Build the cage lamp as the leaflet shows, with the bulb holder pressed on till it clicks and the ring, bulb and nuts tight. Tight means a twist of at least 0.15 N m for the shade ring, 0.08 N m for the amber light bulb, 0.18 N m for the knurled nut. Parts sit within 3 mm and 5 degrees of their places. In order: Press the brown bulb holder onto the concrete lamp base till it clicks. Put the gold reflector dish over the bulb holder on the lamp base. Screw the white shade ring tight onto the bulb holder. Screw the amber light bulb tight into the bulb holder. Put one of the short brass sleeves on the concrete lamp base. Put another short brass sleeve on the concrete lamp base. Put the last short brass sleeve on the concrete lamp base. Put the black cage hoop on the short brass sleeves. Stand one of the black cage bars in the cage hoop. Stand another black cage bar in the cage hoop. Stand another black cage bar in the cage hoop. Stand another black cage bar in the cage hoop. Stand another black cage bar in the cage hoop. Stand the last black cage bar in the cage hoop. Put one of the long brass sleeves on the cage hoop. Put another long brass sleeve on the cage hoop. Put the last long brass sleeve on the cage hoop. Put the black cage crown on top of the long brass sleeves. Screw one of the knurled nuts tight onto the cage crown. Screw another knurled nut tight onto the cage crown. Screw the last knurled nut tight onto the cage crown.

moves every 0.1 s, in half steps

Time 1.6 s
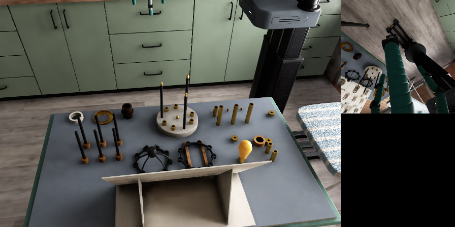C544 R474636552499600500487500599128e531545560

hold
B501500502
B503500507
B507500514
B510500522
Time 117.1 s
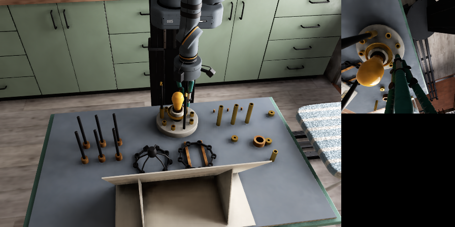C544 R513699475500600499456501590015e516568486

R500502500500500500510
hold
hold
hold
hold
R500486500
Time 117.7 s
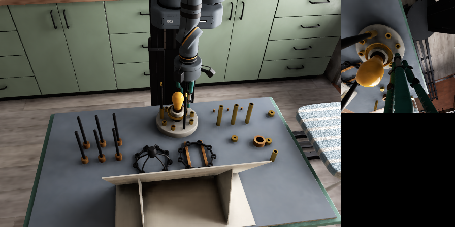C544 R513700475500600499456501590025e516568486

R500468500
R500442500
R500420500
R500404500
R500396500
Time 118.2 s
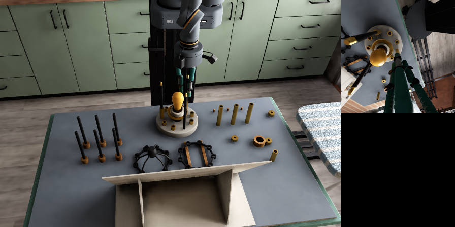C544 R513682474500600499456501590025e519552493

R498392502
R500394500
R507410494
R517432486502500500505
R538472469
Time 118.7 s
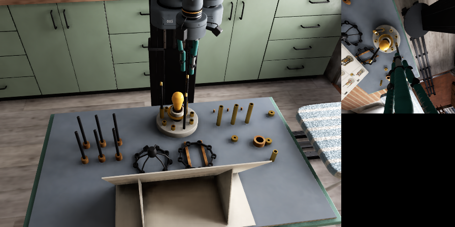C544 R515656473500600498456502590027e526538511

R559508454
R573532442
R578540437
R580542436
R582542436
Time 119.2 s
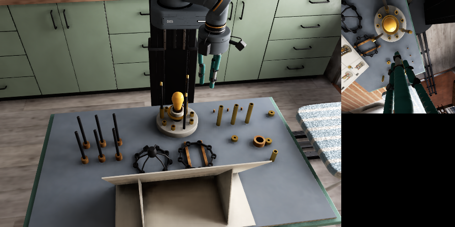C544 R531662461500600500456500590030e534545498

R582542436495500497500
R582542436
R582542436
R580544436
R579544435
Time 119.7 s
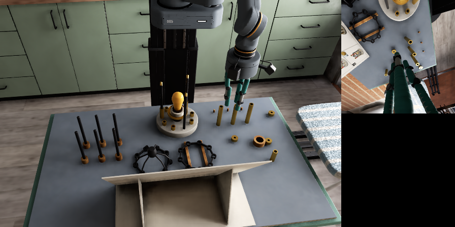C544 R555675442500600499456501590030e547559483

R582542436
R582542436495498497500
R582544436
R579544435
R579544435
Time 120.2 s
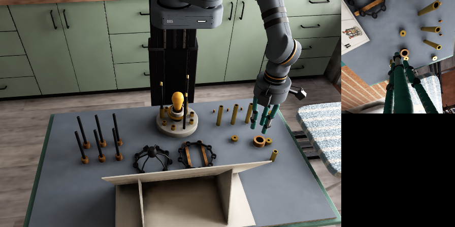C544 R577686426501600499455501589030e558579471

R572546440
R563548451495500497500
R538542469
R517534486
R505518495
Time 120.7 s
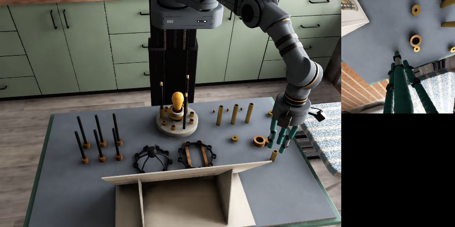C544 R590697416501600497455503589030e563600465

R502506498
hold
hold
hold
R500506500
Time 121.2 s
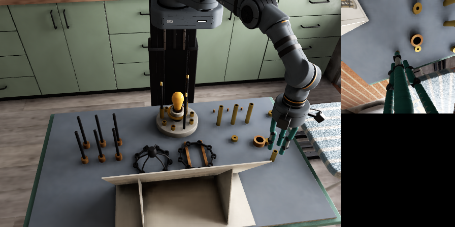C544 R591698416502600497455504589030e563600465

R502514500
R502526498
R500532498
R500528498
R502518500
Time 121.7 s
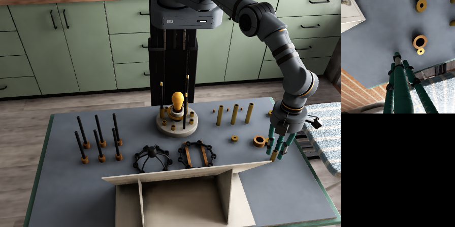C544 R591705416502600497455503589030e563606465

R500510500
R500502498
hold
R500500500500500500480
hold
hold
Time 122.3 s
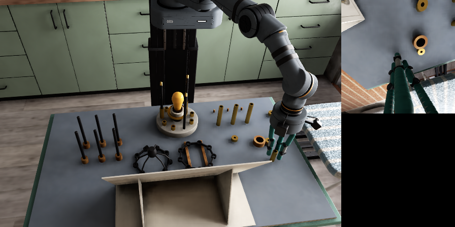C544 R591706416502600497455504589023e563607465

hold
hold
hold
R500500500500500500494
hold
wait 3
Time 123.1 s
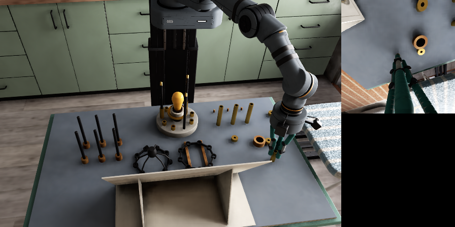C544 R591706416502600497455504589015e563607465

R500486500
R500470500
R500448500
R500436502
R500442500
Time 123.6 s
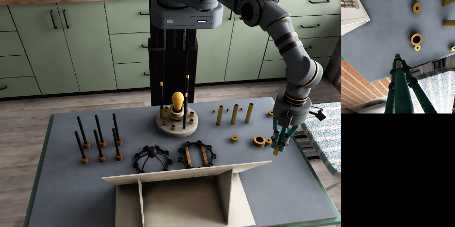C544 R591694415502600496455504589015e563598465

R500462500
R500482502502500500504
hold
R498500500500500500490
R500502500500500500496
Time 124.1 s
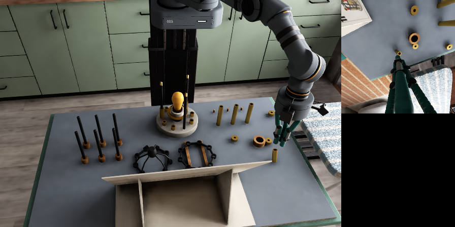C544 R591690416502600497455504589007e563595466

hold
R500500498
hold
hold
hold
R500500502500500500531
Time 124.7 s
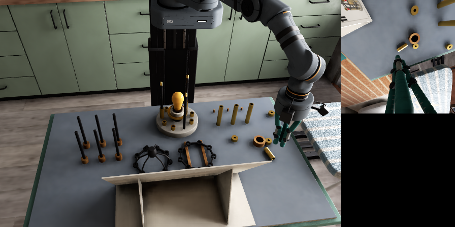C544 R591690415502600497455504589010e562595465

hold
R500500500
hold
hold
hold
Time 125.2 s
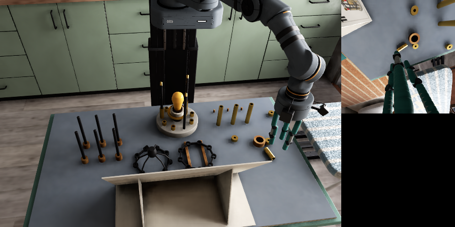C544 R591690416502600497455504589041e562595465

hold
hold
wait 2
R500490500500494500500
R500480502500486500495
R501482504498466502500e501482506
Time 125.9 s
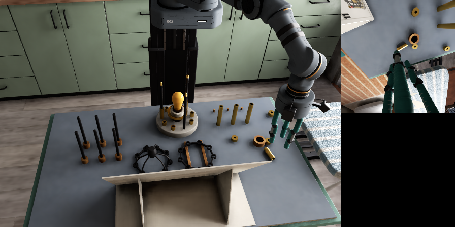C544 R591688416502600497448504585039e562593466

R499490506498446502500e502486508
R500500508498438502500
R499506506497436503500
R499510506498436502500
R499510506498436502500
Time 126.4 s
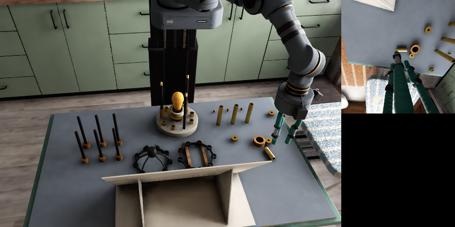C544 R591689417502600496409504542036e563590467

R499512506498436502500
R500512508498436502500
R497510507497436503500
R499508506496436501500
R500510508498436502500
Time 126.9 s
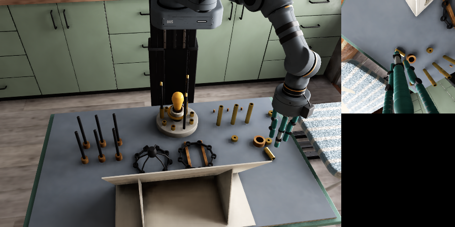C544 R590692419503600494402502482037e562587467

R499512506498436502500
R499512506497436503500
R499510506497436503500
R499510506497436505500
R499512506497436505500
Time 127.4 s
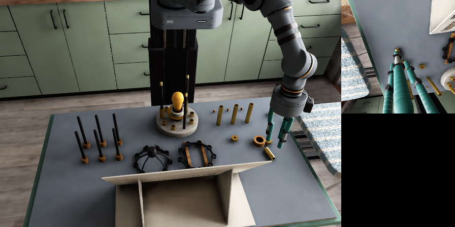C544 R590695421503600493430497428037e562586466

R500516508499438504500
R499520506499438504500
R499530506497438505500
R499538506497444503500
R499538506498464502500
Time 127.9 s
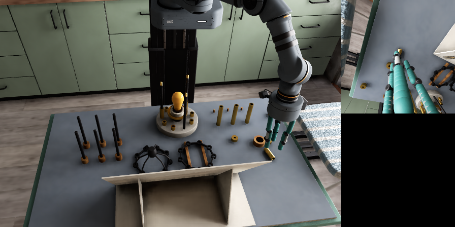C544 R590703423503600492478493403037e562589465

R500530500500486500500
R500516500500496500500
R500504500
hold
hold
hold
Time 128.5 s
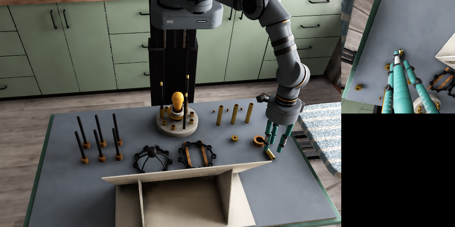C544 R590705423503600492482493402037e562593465

R502508500
R502516500
R502528498
R501534496
R500530498
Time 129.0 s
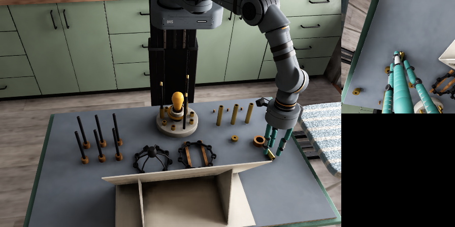C544 R590710423503600492482493402037e563598464

R500520498
R502510498
hold
R500502500500500500484
hold
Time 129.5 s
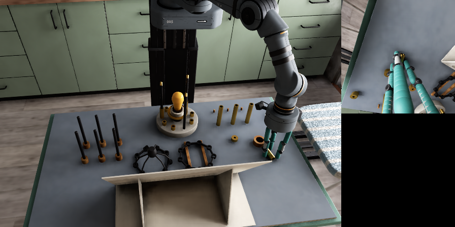C544 R590713422503600492482493402036e563601464

hold
hold
hold
hold
hold
hold
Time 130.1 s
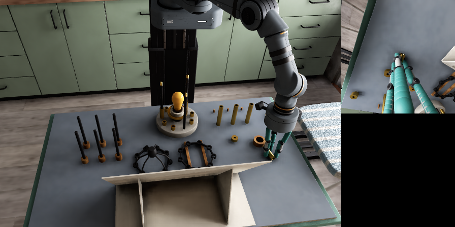C544 R590714422503600492482493402025e563601464

R500488500
R500470500
R502444500
R500426500500500500500
R500414500
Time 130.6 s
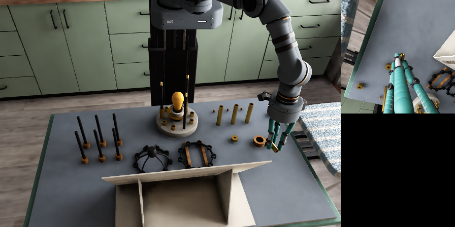C544 R591700422504600491482492402025e562591465

R498412502500500502500
R494420508497492505500
R485432516492482508500
R472458531484468518500
R463482543476454528500e532444558
